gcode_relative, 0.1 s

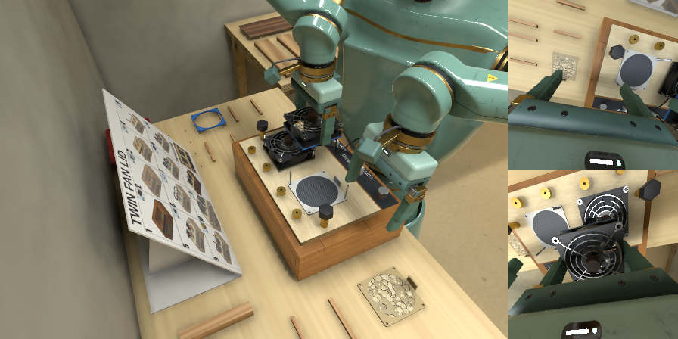R 389 -33 206, 0 0 -100, -33 -95 0, 91. L 465 166 199, 21 -8 -97, -34 -94 0, 107. Base. Camera 843 323 660, -44 -55 -71, -74 67 -6

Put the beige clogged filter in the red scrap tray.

T1 G91 G1 X8.5 Y10.4 Z0.0 A0.0 B0.0 C0.0 S81.4
T2 G91 G1 X0.2 Y23.5 Z-0.6 A-0.7 B-2.6 C0.0 S106.7
